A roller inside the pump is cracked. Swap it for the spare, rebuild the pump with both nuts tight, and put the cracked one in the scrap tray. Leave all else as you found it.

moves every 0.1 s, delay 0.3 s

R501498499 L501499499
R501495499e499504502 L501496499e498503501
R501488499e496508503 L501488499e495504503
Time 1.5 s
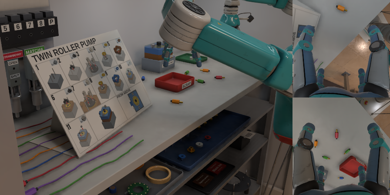C522 R587577604500600500429500429126t500427623i572500623m500572623r428500623e658536613 L527572513500600499571500570126t500573623i573500623m500427623r427500623e520531442

R501481499e494507503 L501480499e494502505
R501475499e493502501 L501475499e494498506
R501473499e493497499 L501474499e496494506
R500477499e494494498 L501477499e497492505
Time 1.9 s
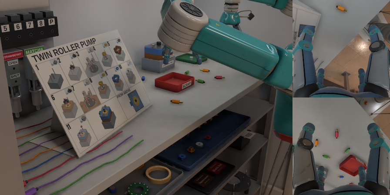C522 R587573604500600500429500429126t500427623i572500623m500572623r428500623e656538614 L528567513500600499571500570126t500573623i573500623m500427623r427500623e519532444

R500480499e495494498 L500480499e497493504
R501482500e495496499 L500481500e497493505
R501488499e496500499 L500487500e497497504
Re496505498 Le497504503
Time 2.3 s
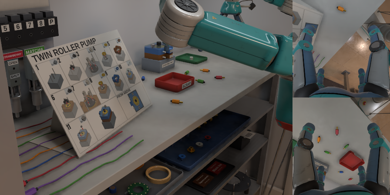C522 R587562604500600500429500429126t500427623i572500623m500572623r428500623e654536613 L528557513500600499571500570126t500573623i573500623m500427623r427500623e517529446

R500499499
L501499499
hold
hold
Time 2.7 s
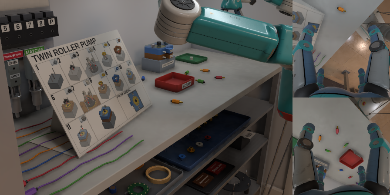C522 R587560604500600500429500429126t500427623i572500623m500572623r428500623e652537613 L527555513500600499571500570126t500573623i573500623m500427623r427500623e516529447

B500500501
B500500507
B499500516
B498500527
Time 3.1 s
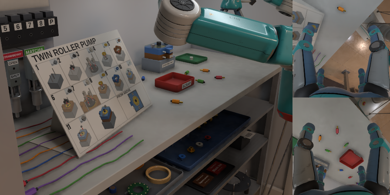C522 R587560604500600500429500429126t500427623i572500623m500572623r428500623e652537613 L527555513500600499571500570126t500573623i573500623m500427623r427500623e516529447

L501498497 B498501536
R500498499 B497502545
B497504552
R499499499 B497505560
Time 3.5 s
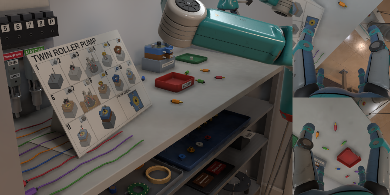C522 R581560599500600500434500424126t500427623i572500623m500572623r428500623e644537613 L527554504500600499566501575126t500573623i573500623m500427623r427500623e521529438

B496507565
L500499499 B496509571
B496511578
R500499499 L500499499500499500500 B496514580
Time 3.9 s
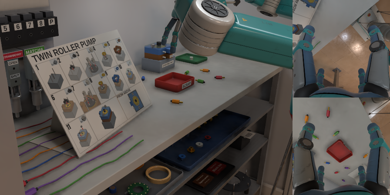C522 R565560587500600500448500415126t500427623i572500623m500572623r428500623e626537611 L528555484500600499553500585126t500573623i573500623m500427623r427500623e533529418

B496517583
L501498499 B496519585
B497522587
R501498499 B498525589
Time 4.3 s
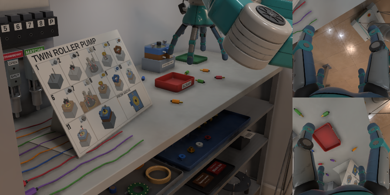C522 R548560567500600500468500405126t500427623i572500623m500572623r428500623e602537603 L535555458501600499532501595126t500573623i573500623m500427623r427500623e554529395

R500499498500499500500 B500527584
B500530575
B501533565
B501536554
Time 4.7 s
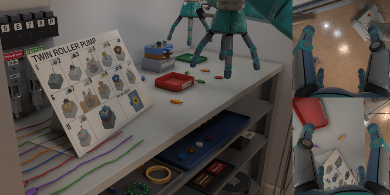C522 R535560540500600500492500400126t500427623i572500623m500572623r428500623e578537589 L549554432501600499508500600126t500573623i573500623m500427623r427500623e582529375

L500499500 B501538544
B500541536
R501498502 B500542535
L502498500 B500543531
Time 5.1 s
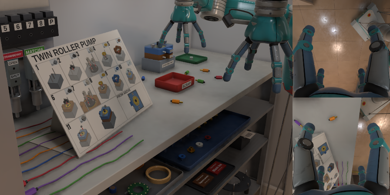C522 R527560519500600500511500401126t500427623i572500623m500572623r428500623e561537575 L561555415501600500490500599126t500573623i573500623m500427623r427500623e605529366

B500545518
R499500502500501500500 L498500502500501500500 B500546506
hold
hold
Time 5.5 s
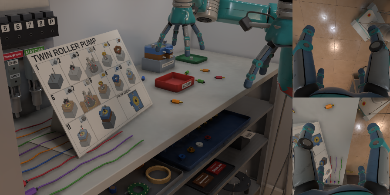C522 R525560509500600500519500402126t500427623i572500623m500572623r428500623e554537568 L566555408501600500482500598126t500573623i573500623m500427623r427500623e615529363

hold
hold
hold
hold
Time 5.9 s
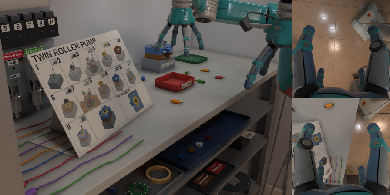C522 R525560509500600500519500402126t500427623i572500623m500572623r428500623e553537568 L567555409501600500482500598126t500573623i573500623m500427623r427500623e615529363

hold
hold
B500500500
Re502489505
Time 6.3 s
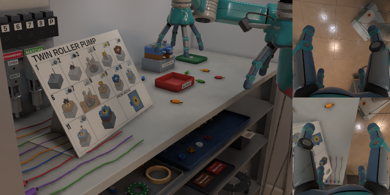C522 R525560509500600500519500402126t500427623i572500623m500572623r428500623e553537568 L567555409501600500482500598126t500573623i573500623m500427623r427500623e615529363

Re504477507
R501497501e505475507
Re505477504
Re506477504
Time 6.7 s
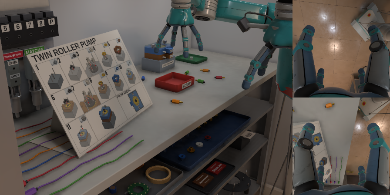C522 R524560509500600500519500402126t500427623i572500623m500572623r428500623e554532570 L566555409501600500482500598126t500573623i573500623m500427623r427500623e615529363

Re507476503
Re508476502
Re508477500
Re508480499
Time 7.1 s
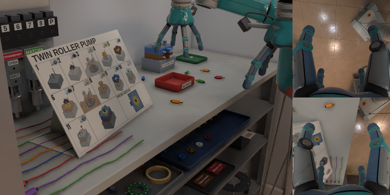C522 R525560509500600500519500402126t500427623i572500623m500572623r428500623e557522572 L566555409501600500482500598126t500573623i573500623m500427623r427500623e615529363

hold
hold
R501499501
hold
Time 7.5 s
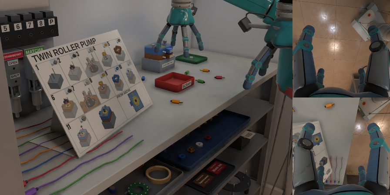C522 R525560509500600500519500402126t500427623i572500623m500572623r428500623e560514571 L567555409501600500482500598126t500573623i573500623m500427623r427500623e615529363

hold
R500500511t500507500i494500500m500494500r506500500
R498502524t500512500i488500500m500488500r512500500
R497503537t500511500i489500500m500489500r511500500
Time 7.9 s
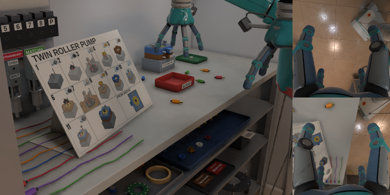C522 R525560509500600500519500402126t500427623i572500623m500572623r428500623e560514572 L567555409501600500482500598126t500573623i573500623m500427623r427500623e615529363

R497503546t500509499i490500499m500490499r510500499e509501537
R497503551t500506500i490500500m500490500r510500500
R496502553t500505500i489500500m500489500r511500500
R496501553t500505500i488500500m500488500r512500500
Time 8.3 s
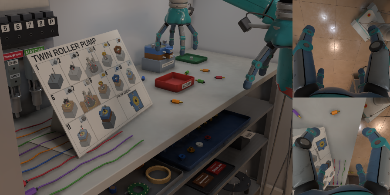C522 R523562524500600500519500402105t500441623i559500624m500559623r441500624e562515584 L567555409501600500482500598126t500573623i573500623m500427623r427500623e615529363

R496501552t500506500i489500500m500489500r511500500
R496500553t500508500i489500500m500489500r511500500e518502530
R496500553t500508500i495500500m500495500r505500500e519501528
R496499553t500509500i495500500m500495500r505500500
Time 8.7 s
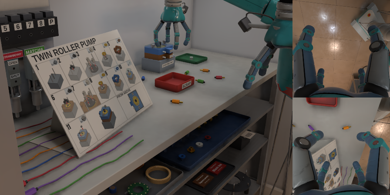C522 R521563547500600499519499402085t500447623i546500623m500546623r454500623e569518600 L567555409501600500482500598126t500573623i573500623m500427623r427500623e615529363

R496499553t500508500i496500500m500496500r504500500
R496499553t500503500i493500499m500493499r507500499
R496499553t500517496i472500491m500472491r528500491
R496499553t500504499i495500499m500495499r505500499
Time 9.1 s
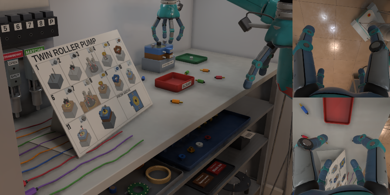C522 R519564570500600499519499402068t500458623i539500623m500539623r461500623e577519612 L567555409501600500482500598126t500573623i573500623m500427623r427500623e615529363

R496498553t500501500i506500501m500506501r494500501e513501512
R496498553
R496498552t500498501
R496499552501499500500
